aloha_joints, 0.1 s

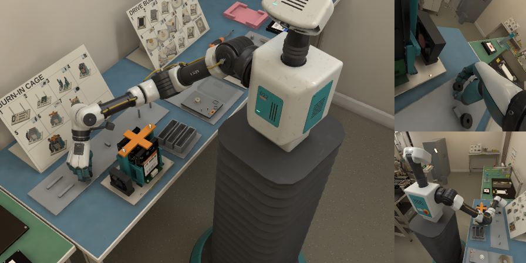R joints 11 46 77 74 -68 -55, 439 -470 885, 0 0 -100, 76 65 -1, 23, tips 15 27 124, 24 65 125, 6 65 125, -10 40 64, -21 39 57. Torso joints 454. Base. Camera 818 471 2154, -47 -48 -74, -72 70 1
[0.184, 0.808, 1.344, 1.299, -1.195, -0.963, 0.24, 0.015, 0.027, 0.124, 0.024, 0.065, 0.125, 0.006, 0.065, 0.125, -0.010, 0.040, 0.064, -0.021, 0.039, 0.057, 0.454, 0.000, 0.000, 0.000]

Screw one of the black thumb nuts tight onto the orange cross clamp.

[0.184, 0.808, 1.345, 1.300, -1.195, -0.963, 0.08, 0.016, 0.035, 0.122, 0.023, 0.060, 0.123, 0.006, 0.060, 0.124, -0.010, 0.040, 0.061, -0.021, 0.039, 0.056, 0.454, 0.000, 0.000, 0.000]
